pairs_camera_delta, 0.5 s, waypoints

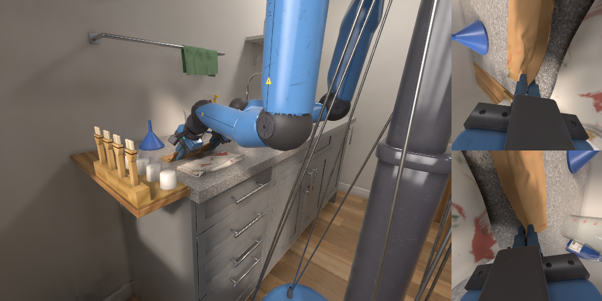R -60 -21 914, -48 60 64, -57 -77 29, 7. L -174 17 789, -48 60 64, 57 77 -29, 7. Base. Camera 1199, 1 -95 -31

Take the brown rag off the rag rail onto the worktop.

R: position x=+0 y=+0 z=+0 rotation rx=+0.3 ry=-0.1 rz=+0.3 grip=+16 | L: position x=+0 y=+0 z=+0 rotation rx=+0.2 ry=-0.1 rz=+0.2 grip=+17
